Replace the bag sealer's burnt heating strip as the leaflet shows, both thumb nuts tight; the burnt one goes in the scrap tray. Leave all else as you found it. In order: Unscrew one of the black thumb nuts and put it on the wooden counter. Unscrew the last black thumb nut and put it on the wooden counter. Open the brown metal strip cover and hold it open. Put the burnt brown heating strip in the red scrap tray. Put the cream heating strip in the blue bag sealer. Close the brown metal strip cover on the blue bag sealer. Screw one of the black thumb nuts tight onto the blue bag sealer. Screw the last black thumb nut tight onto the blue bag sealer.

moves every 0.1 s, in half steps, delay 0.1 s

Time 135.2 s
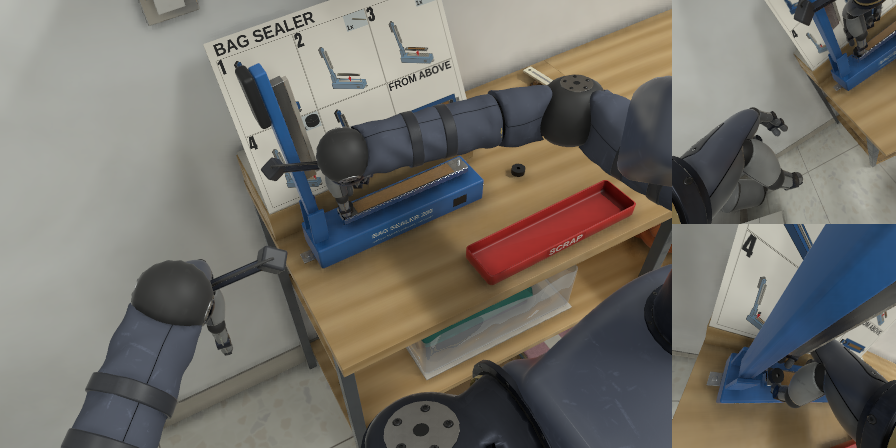C548 R483678421501600500495500600032t515524624i524570625m506571625r490540566l479539560e565630408 L443656352500600500541500409070t515496625i524411626m506411625r490460566l478461560e434621252

R502510499t500501500i500499500m500500501r500500501l500501500
Rt500505499i500498499m500498499r500500499l500500499
Rt500499500i500499500m500498500r500500501l500500501
Rt500502500i500498500r500500499l500499500
Rt500500501m500498501r500500501l500500501
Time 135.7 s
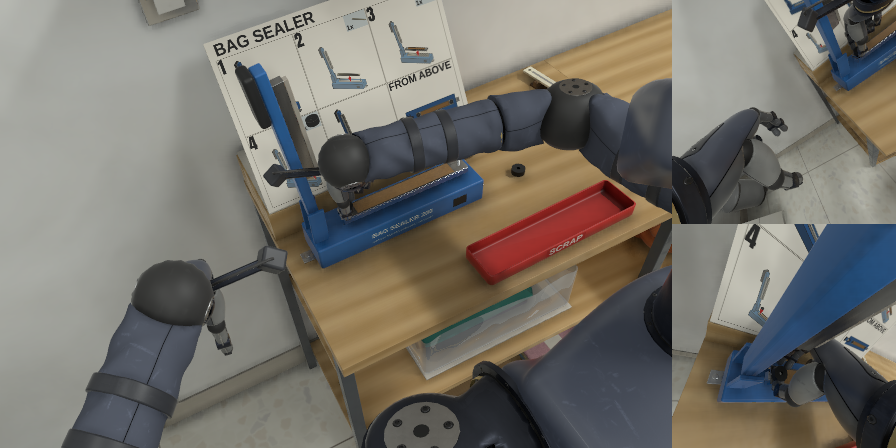C548 R484679421501600500495500600025t515528624i524567625m506568625r490540565l479539559e565631408 L443655352500600500541500409070t515496625i524411626m506411625r490460566l478461560e434621252

Rt500503500i500496500m500496500
Rt500501500i500499500m500499500
Rt500506499i500497500m500497499r500500498l500500499
Rt501509498i499496499m500496499r500500497l501500497
R500500500500496500500t500505499i500497499m500498499
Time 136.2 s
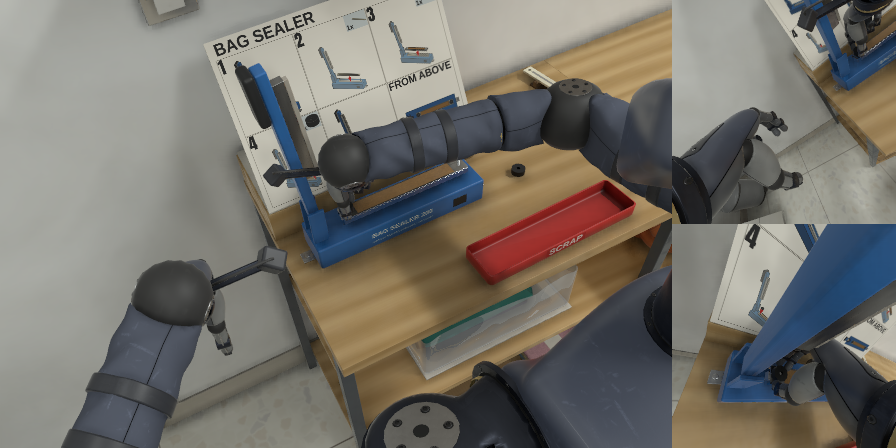C548 R484679421501600500495500600021t515529624i524565625m506565625r490540565l478539559e565631408 L443655352500600500541500409070t515496625i524411626m506411625r490460566l478461560e434621252

R501500502500474500500t501506498i499497499m500498499r500500497
R501498502498446501500t501506498i500496499m500497499r500500497l501500497
R503498501498420501500t500508498e568498536
R503500501501400502500t500509498r500500497
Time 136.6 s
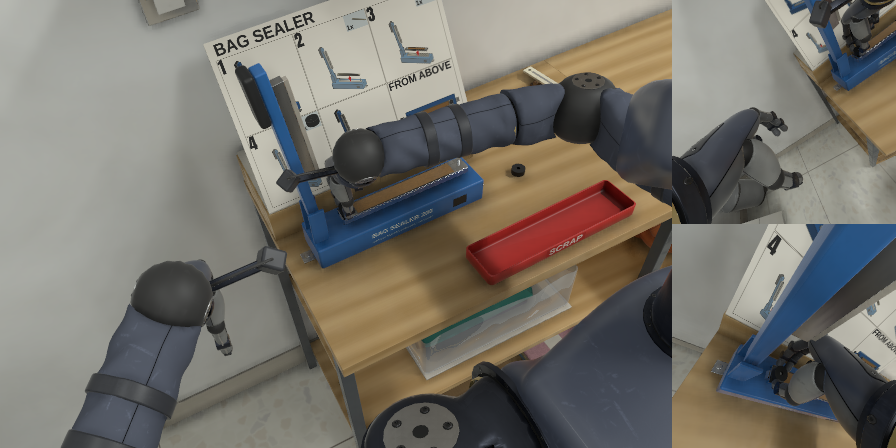C548 R484679421501600499459501591020t516530624i524564625m506564624r491540561l479539555e574631413 L443655352500600500541500409070t515496625i524411626m506411625r490460566l478461560e434621252

R502500499501392502500t499510498i499496499m500497499r500500497l500500498
R502500499498396501500t499508498i499496499e563498522
R501500502498412501500t500502500i500498500m500499500r500500501l500500499
R501498502499434503500t500498500i501500500m500500499l500500501
